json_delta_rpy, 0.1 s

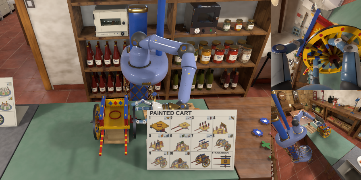R 529 -46 172, 0 -100 -6, 1 7 -100, 78, tips 0 -47 146, 41 24 146, -41 24 147. Base. Camera 1361 -47 937, -80 1 -60, 3 100 -2

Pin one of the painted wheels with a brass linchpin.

{"arm": {"position": {"x": 0.3, "y": 7.3, "z": 0.0}}}
